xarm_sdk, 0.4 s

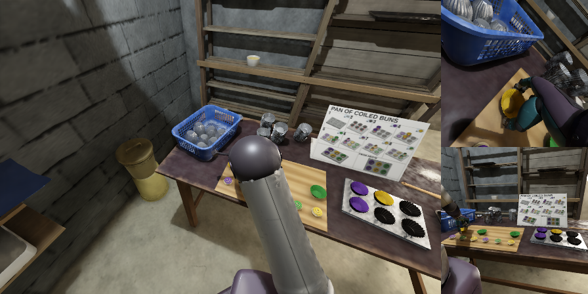R 588 327 31, 0 0 -100, 98 20 0, 60, tips 15 10 125, 24 87 126, 6 83 125, -10 40 63, -22 39 57. Camera 18 186 743, 66 26 -71, 36 -93 0
arm.set_servo_cartesian([587.7, 326.9, 31.0, 179.8, 0.2, 101.4])
arm.set_gripper_position(530)
arm.move_thumb(15.4, 10.2, 124.5)
arm.move_index(24.0, 86.9, 125.9)
arm.move_middle(6.0, 83.1, 125.3)
arm.move_ring(-9.6, 40.4, 63.0)
arm.move_little(-21.6, 39.4, 56.9)

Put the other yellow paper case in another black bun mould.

arm.set_servo_cartesian([585.0, 305.8, 79.9, 179.8, 0.2, 99.9])
arm.set_gripper_position(507)
arm.move_thumb(15.3, 12.1, 124.6)
arm.move_index(23.9, 87.1, 125.9)
arm.move_middle(6.0, 81.2, 125.2)
arm.move_ring(-9.6, 40.4, 62.0)
arm.move_little(-21.4, 39.3, 56.7)
